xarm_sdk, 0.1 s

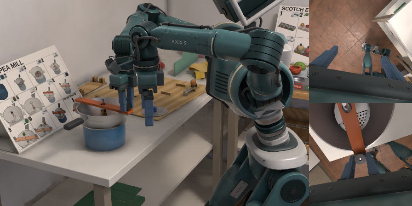R 426 -35 1022, 0 1 -100, -65 -76 0, 27. L 382 303 1136, 0 0 -100, 0 -100 0, 110. Base. Camera 469 1555 1658, -8 -93 -37, -100 10 -3
right.set_servo_cartesian([426.4, -34.8, 1021.6, -179.8, 0.2, -40.7])
right.set_gripper_position(209)
left.set_servo_cartesian([382.4, 303.3, 1135.8, 180.0, 0.0, 0.1])
left.set_gripper_position(850)
base.move(0.0, 0.0, 0.0)

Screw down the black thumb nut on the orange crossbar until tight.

right.set_servo_cartesian([426.7, -36.7, 1021.6, -180.2, -0.2, -53.1])
right.set_gripper_position(0)
left.set_servo_cartesian([382.3, 302.9, 1136.0, 180.0, 0.0, 0.1])
base.move(0.0, -0.1, 0.0)
